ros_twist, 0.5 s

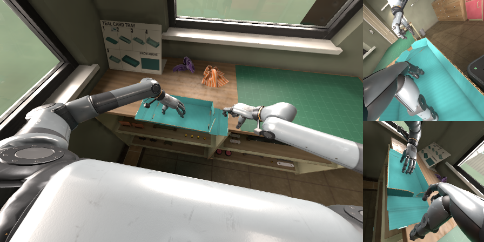R 474 -186 884, 7 12 -99, 65 75 14, 49, tips 16 -4 124, 27 79 113, 6 44 75, -13 40 67. L 500 130 817, -1 -3 -100, -5 100 -3, 96, tips 17 10 122, 29 -106 123, 6 -107 125, -18 -107 121. Base. Head 10 60. Camera 111 10 1423, 49 9 -86, 17 -98 0

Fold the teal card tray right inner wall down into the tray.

right_twist: {linear: {x: -0.027, y: -0.013, z: -0.028}, angular: {x: 0.21, y: -0.15, z: 0.44}}
right_gripper: {position: 0.032}
right_thumb: {thumb_x: 0.002, thumb_y: 0.026, thumb_z: -0.031}
right_index: {index_x: -0.001, index_y: -0.003, index_z: -0.019}
right_middle: {middle_x: 0.000, middle_y: -0.001, middle_z: 0.002}
right_ring: {ring_x: 0.000, ring_y: 0.000, ring_z: 0.003}
left_twist: {linear: {x: 0.000, y: 0.000, z: 0.000}, angular: {x: 0.00, y: 0.00, z: 0.00}}
left_gripper: {position: 0.086}
left_thumb: {thumb_x: 0.000, thumb_y: 0.000, thumb_z: 0.000}
left_index: {index_x: 0.000, index_y: 0.000, index_z: 0.000}
left_middle: {middle_x: 0.000, middle_y: 0.000, middle_z: 0.000}
left_ring: {ring_x: 0.000, ring_y: 0.000, ring_z: 0.000}
cmd_vel: {linear: {x: 0.000, y: 0.000}, angular: {z: 0.000}}
head: {pan: 0.00, tilt: 0.00}
